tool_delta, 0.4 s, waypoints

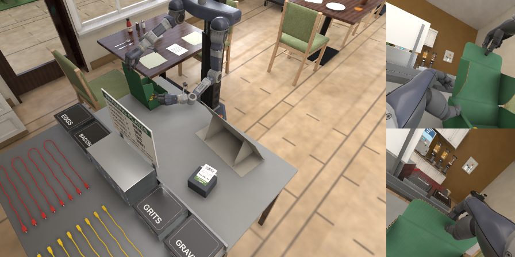R -398 959 1363, -32 91 -28, -68 -42 -60, 0, tips 15 39 124, 23 52 125, 8 53 124, -10 40 63, -21 39 57. L -245 1146 1310, -92 25 29, 38 60 70, 46, tips 17 -17 124, 24 -77 126, 7 -77 126, -10 -40 66, -21 -39 60. Base. Camera 2035, 0 75 67, 100 0 0

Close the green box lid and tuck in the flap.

R499475495466500500500t505535481i496482492m497484491r500500495l501500497 L498504502499500500512t493512500i500500500m500500500r500500500l500500500 B500500500
